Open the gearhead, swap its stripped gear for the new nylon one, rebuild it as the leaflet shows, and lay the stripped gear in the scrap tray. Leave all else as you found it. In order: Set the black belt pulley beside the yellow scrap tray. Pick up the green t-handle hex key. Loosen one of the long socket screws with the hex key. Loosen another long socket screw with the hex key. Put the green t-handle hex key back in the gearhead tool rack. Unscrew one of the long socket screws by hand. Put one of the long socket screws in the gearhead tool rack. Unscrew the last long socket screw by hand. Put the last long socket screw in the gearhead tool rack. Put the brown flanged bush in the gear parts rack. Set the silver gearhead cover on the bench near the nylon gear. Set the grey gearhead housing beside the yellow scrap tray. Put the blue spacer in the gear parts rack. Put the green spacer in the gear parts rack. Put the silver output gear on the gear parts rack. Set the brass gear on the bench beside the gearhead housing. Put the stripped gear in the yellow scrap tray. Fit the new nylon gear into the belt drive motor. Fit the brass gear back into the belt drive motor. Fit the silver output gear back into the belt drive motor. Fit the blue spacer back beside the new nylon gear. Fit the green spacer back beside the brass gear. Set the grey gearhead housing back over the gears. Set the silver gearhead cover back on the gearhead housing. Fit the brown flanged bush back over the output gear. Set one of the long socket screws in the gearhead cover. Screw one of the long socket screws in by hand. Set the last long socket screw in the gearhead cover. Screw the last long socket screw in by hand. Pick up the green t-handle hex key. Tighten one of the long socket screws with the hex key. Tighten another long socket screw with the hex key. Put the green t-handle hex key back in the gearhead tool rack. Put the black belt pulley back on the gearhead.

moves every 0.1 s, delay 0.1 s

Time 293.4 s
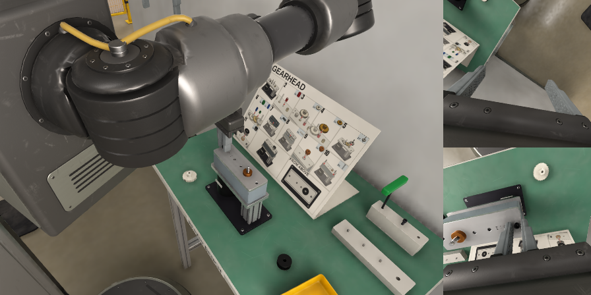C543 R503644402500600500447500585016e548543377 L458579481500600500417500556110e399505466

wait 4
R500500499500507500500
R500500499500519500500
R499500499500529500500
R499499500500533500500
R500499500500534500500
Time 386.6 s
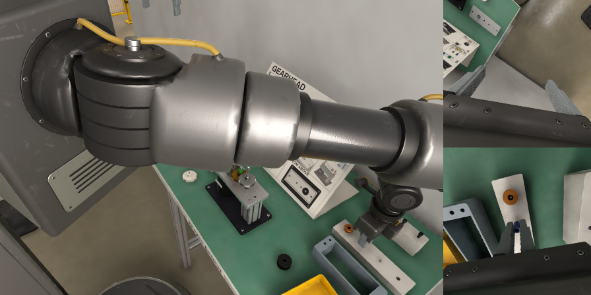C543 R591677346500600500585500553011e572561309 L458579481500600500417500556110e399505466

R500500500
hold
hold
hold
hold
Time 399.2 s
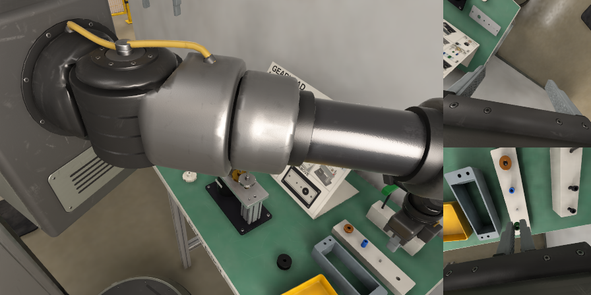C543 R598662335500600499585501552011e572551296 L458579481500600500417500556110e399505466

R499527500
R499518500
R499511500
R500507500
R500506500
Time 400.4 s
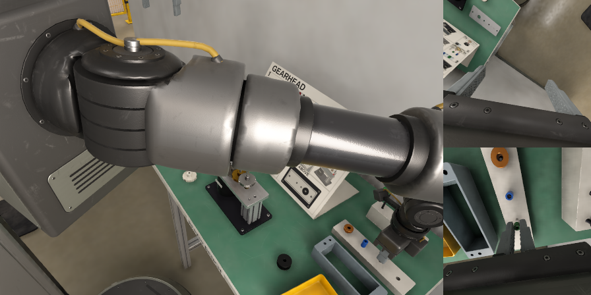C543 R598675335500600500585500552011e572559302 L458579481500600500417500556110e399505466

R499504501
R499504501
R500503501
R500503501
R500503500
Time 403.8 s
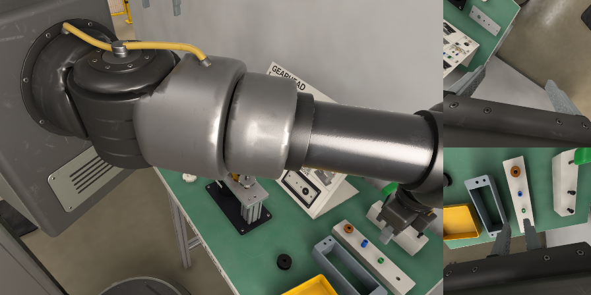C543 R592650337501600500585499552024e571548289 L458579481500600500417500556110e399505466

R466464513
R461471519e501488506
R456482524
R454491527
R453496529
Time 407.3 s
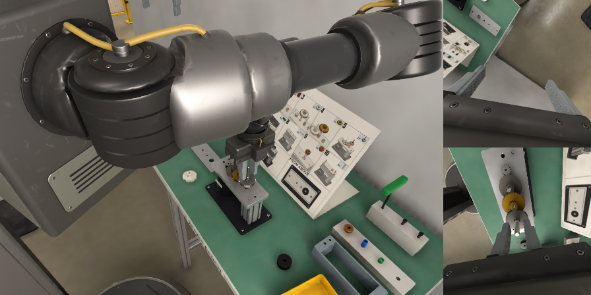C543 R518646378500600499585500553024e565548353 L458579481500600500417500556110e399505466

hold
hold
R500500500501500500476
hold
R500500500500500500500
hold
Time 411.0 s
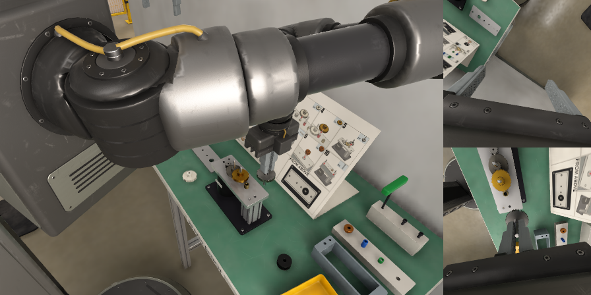C543 R530633370500600500585500553007e571537334 L458579481500600500417500556110e399505466

R546501472e506502443
R547500472
R548500473
R547501474
R547501474
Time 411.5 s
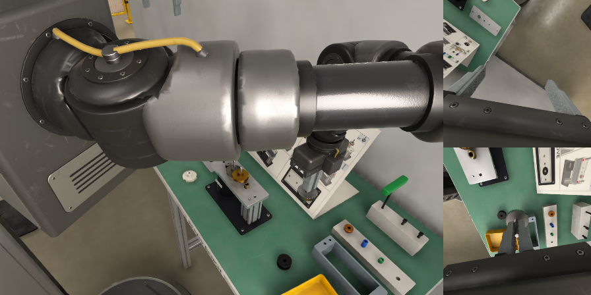C543 R553634356500600500585500553007e573539306 L458579481500600500417500556110e399505466

R546502473
R545502472
R546502472
R547502471
R546502472e495501482
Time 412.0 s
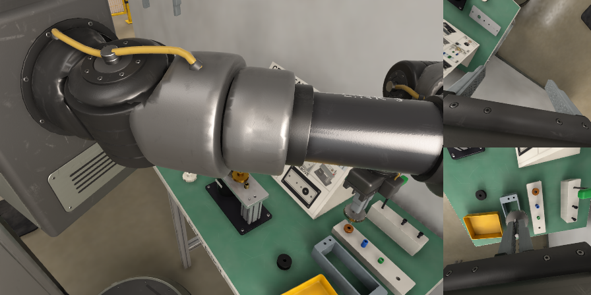C543 R576635342499600500585500553007e570542287 L458579481500600500417500556110e399505466

R545502474e497499489
R543501477
R539501479
R532505482
R525510486
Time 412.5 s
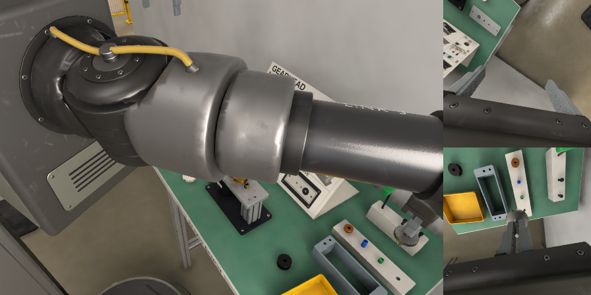C543 R598637329499600500585501553007e569543282 L458579481500600500417500556110e399505466

R514518491
R506522497
R502522499
R501518500
R500510499
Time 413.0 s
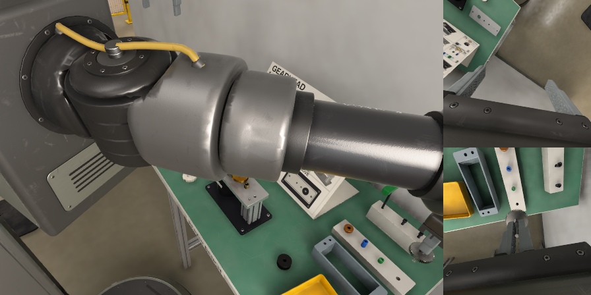C543 R605645325500600500585500553007e570546285 L458579481500600500417500556110e399505466

hold
R499499500
hold
hold
hold
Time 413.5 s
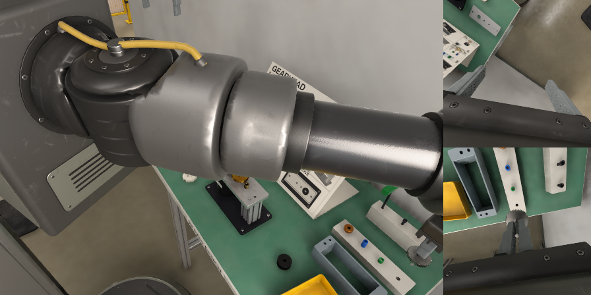C543 R605648325500600500585500553007e570546286 L458579481500600500417500556110e399505466

R500505500
R500510500
R499517500
R499522500
R500524499
R500523499
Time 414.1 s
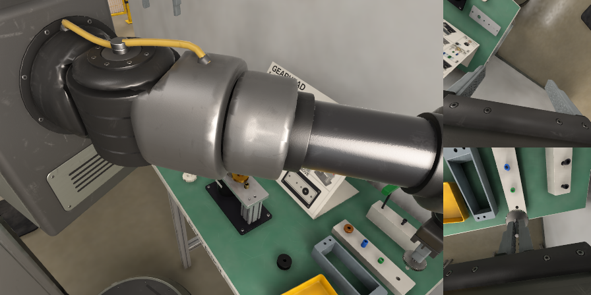C543 R605654325500600500585500553007e571549289 L458579481500600500417500556110e399505466

R500518500
R499513500
R499507501
R499505500
R500503501
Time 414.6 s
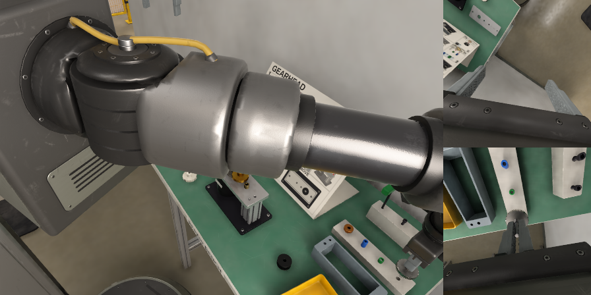C543 R605663325500600500585500553007e571553292 L458579481500600500417500556110e399505466

R500503500
R500502500
hold
hold
hold
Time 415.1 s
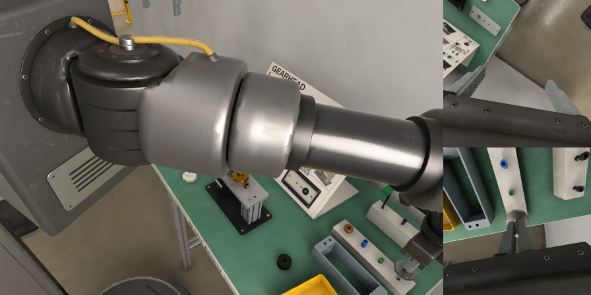C543 R605665325500600500585500553007e571554293 L458579481500600500417500556110e399505466

hold
R500501500
R500502500
R499503499
R499502500
R499502500
R499502501
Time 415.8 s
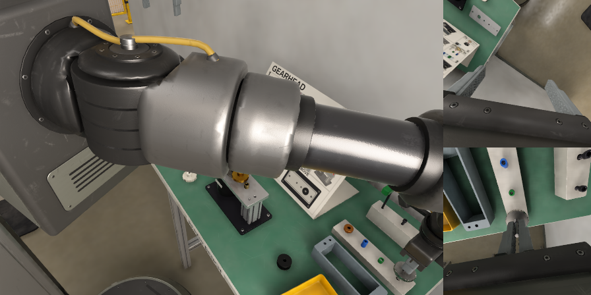C543 R605666325500600500585500553007e571554293 L458579481500600500417500556110e399505466

R499503500
R500503500
R500503500
R499503500
R499503500
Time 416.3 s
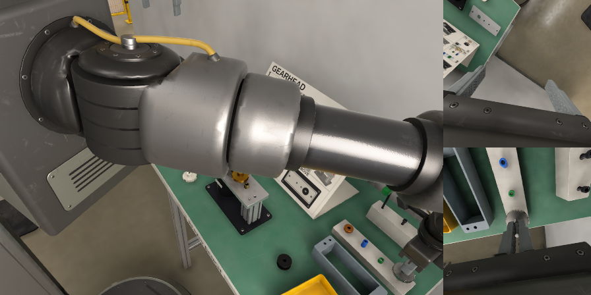C543 R605668325500600500585500553007e571555294 L458579481500600500417500556110e399505466

R500503500
R500503500
R500503500
R499503500
R499503500
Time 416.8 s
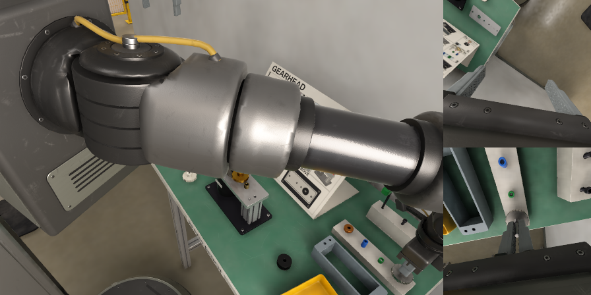C543 R605670325500600500585500553007e571556295 L458579481500600500417500556110e399505466

R499503500
R500503500
R500503500
R500499500
hold
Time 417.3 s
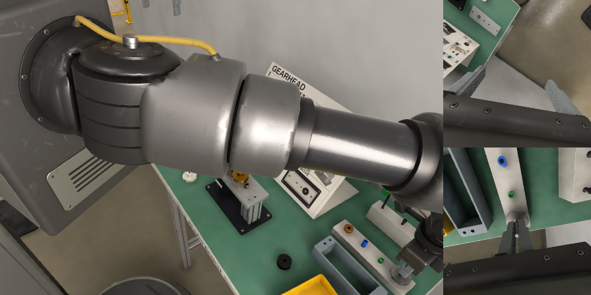C543 R605671325500600500585500553007e571557296 L458579481500600500417500556110e399505466

hold
hold
hold
hold
R499499500500500500515
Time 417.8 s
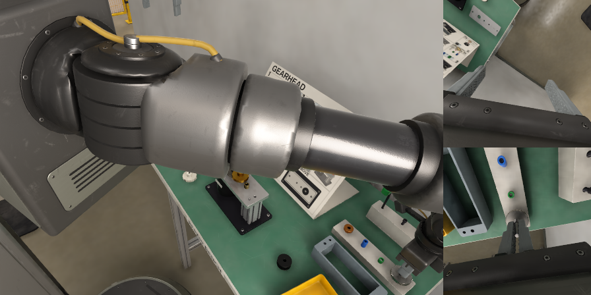C543 R605671325500600500585500553007e571557296 L458579481500600500417500556110e399505466

R500500500
R500500500
hold
hold
hold
R500493500
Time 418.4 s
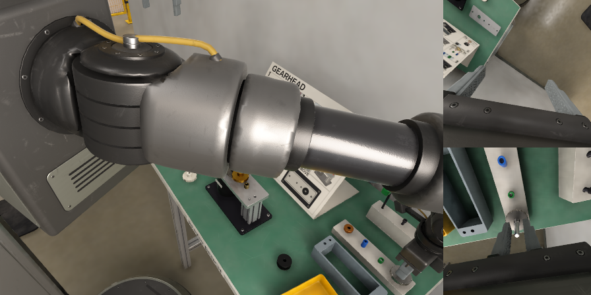C543 R605671325500600500585500553022e571557296 L458579481500600500417500556110e399505466

R500485500
R499474499
R497466499500500500508
R489459501
R481457503
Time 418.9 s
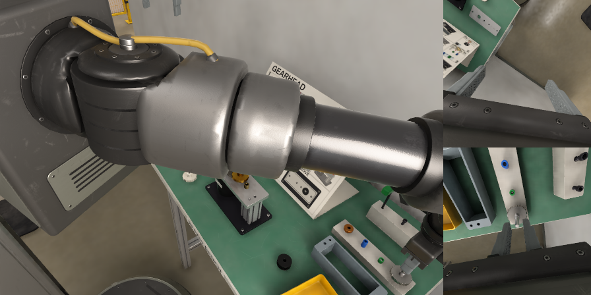C543 R604662325500600500585500553022e571552291 L458579481500600500417500556110e399505466

R474458504
R470462505
R468469510
R466476515
R463485521
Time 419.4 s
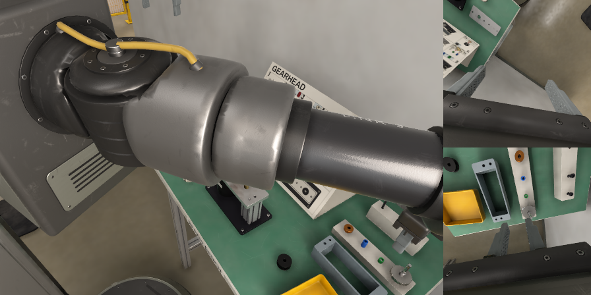C543 R592642328501600500585499553030e568546279 L458579481500600500417500556110e399505466

R461492525
R457497529e507495521
R455499532e508495528
R453500533e509496534
R453501533e509498539
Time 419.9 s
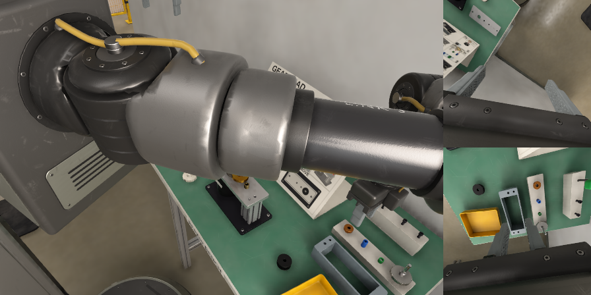C543 R572638340500600500585500553030e570544286 L458579481500600500417500556110e399504467

R454500533e507498544
R454499534e506498550
R454498534e503500554
R453498534e500499558
R453499533e496499562
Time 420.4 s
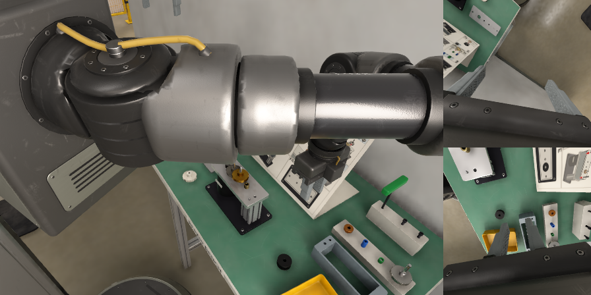C543 R549638358500600500585500553030e574543309 L458579481500600500417500556110e399505466

R453499533
R454499533
R455500532
R458500530
R463501527e479501551
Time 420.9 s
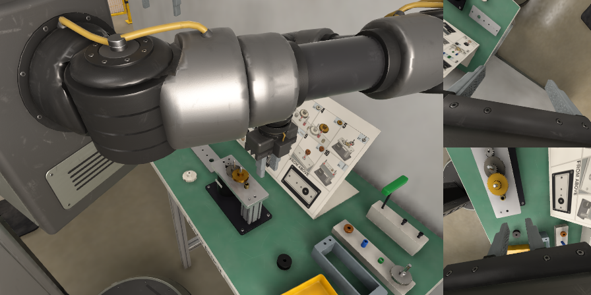C543 R526637374500600500585500553030e569544340 L458579481500600500417500556110e399504467

R472505520
R481510514
R490516507
R497520503
R500516500
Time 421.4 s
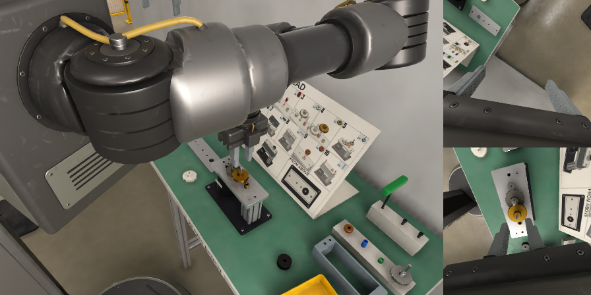C543 R513641384500600500585500553030e562547358 L458579481500600500417500556110e399504467

R500510500
R500506500
R500505500
R500503500
hold
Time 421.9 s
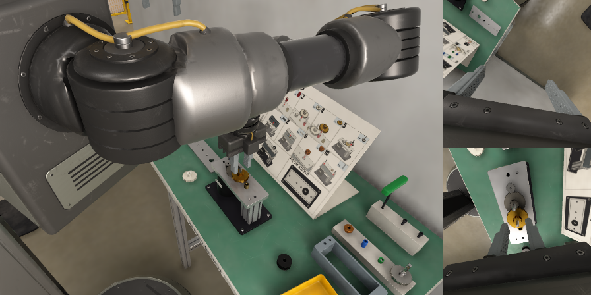C543 R514647384500600500585500553030e561551358 L458579481500600500417500556110e399504467

hold
hold
R499501500
R499503500
R500505500
R500506500
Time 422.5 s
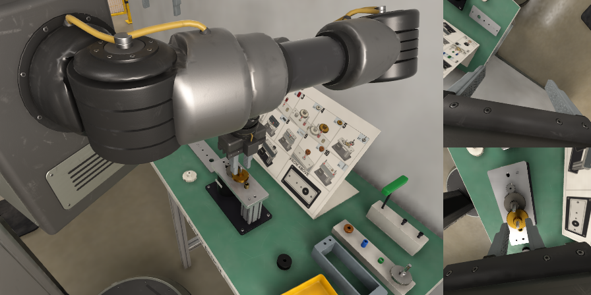C543 R513648384500600500585500553030e561552358 L458579481500600500417500556110e399504467

R500507500
R500506500
R500506500
R500505500
R500505500500501500500
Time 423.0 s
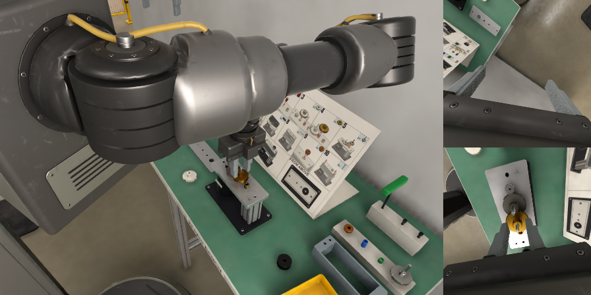C543 R514651384500600500585500553030e561555358 L458579481500600500417500556110e399504467

R500505500
R500504500
hold
hold
R500499500500500500470
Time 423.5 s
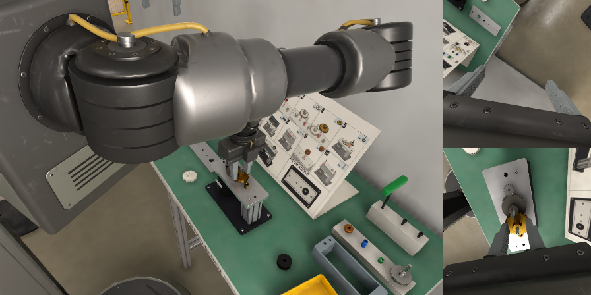C543 R514653384500600500585500552030e561556358 L458579481500600500417500556110e399504467

hold
hold
R500500500
hold
hold
R500496500
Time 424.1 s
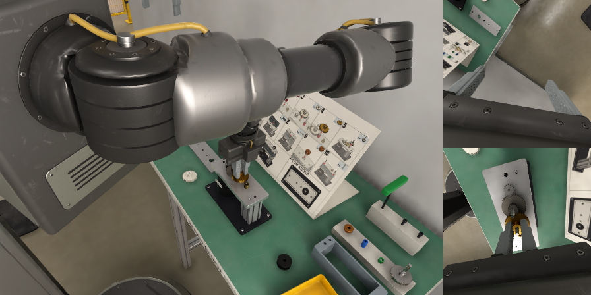C543 R514653384500600500585500552014e561556358 L458579481500600500417500556110e399504467

R500492500
R500487500
R499486500
R499486501
R500486501
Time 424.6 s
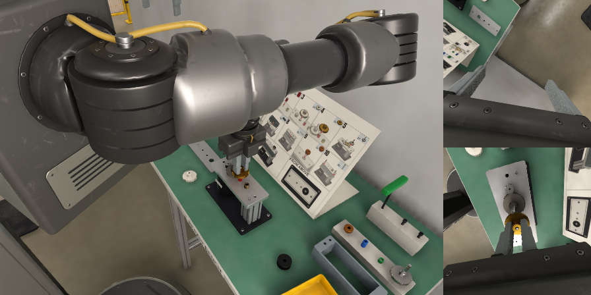C543 R514648384500600500585500552014e561553358 L458579481500600500417500556110e399504467

R500486500
R500485500e500485501
R500482500
R500479499
R505481496
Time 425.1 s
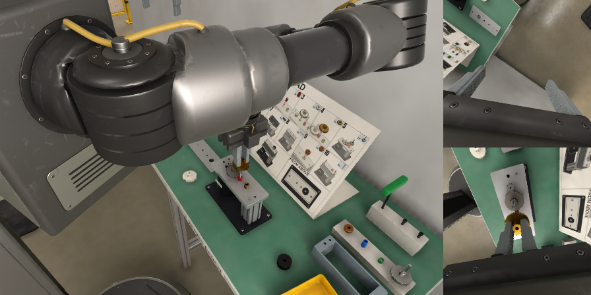C543 R514640384500600500585500552014e562547358 L458579481500600500417500556110e399505466

R512487491
R522495484
R531500478
R539504473
R545505470
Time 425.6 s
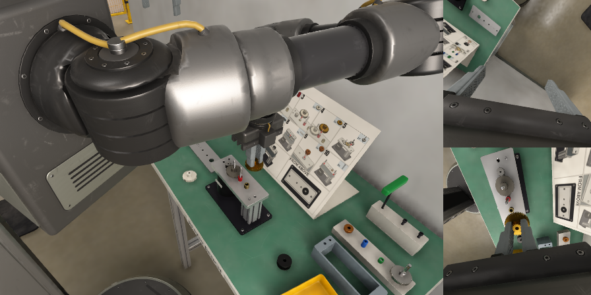C543 R523636378500600500585500553014e567543347 L458579481500600500417500556110e399505466

R546505468e516499439
R545506468
R544510470
R542517472500500499500
R535528477
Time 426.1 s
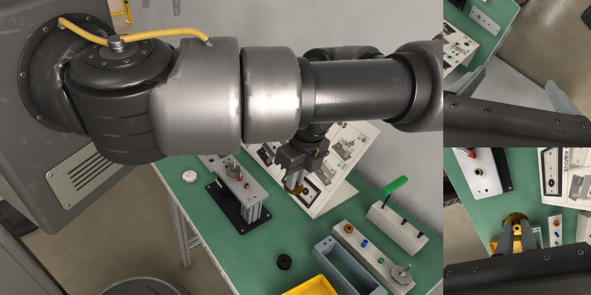C543 R546640362500600500585500552014e573544318 L458579481500600500417500556110e399504467

R526538483
R516547489
R508552494
R502552497e498526510
R500550498e497525513
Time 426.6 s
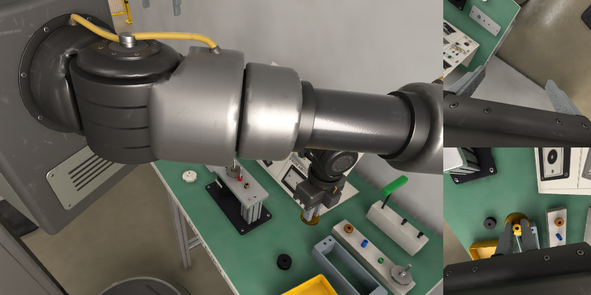C543 R556662355500600499585500553014e573554309 L458579481500600500417500556110e399504467

R499541499
R499529501
R499518501
R498510501
R499506501
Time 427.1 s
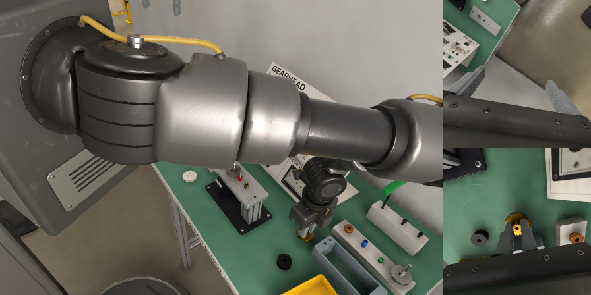C543 R556678355500600500585500553014e572564314 L458579481500600500417500556110e399505466

R499506501
hold
hold
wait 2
R500501500
R500502500
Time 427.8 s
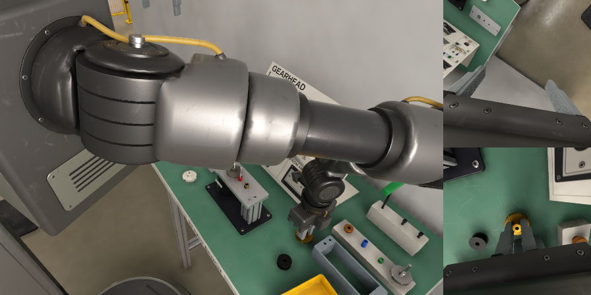C543 R556680355500600500585500553014e571566315 L458579481500600500417500556110e399505466

R500503500
R500503500
R499503500
R499503500
R500503500
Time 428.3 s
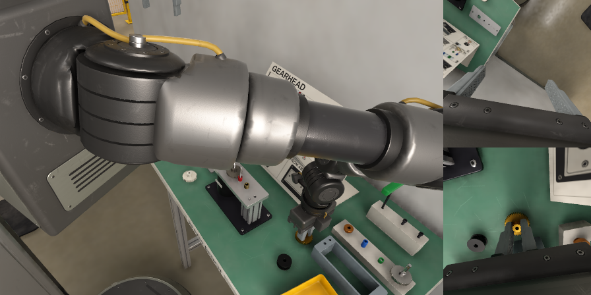C543 R556682355500600500585500553014e571567316 L458579481500600500417500556110e399505466

R500502500
R500502500
R500502500
R500499500
hold
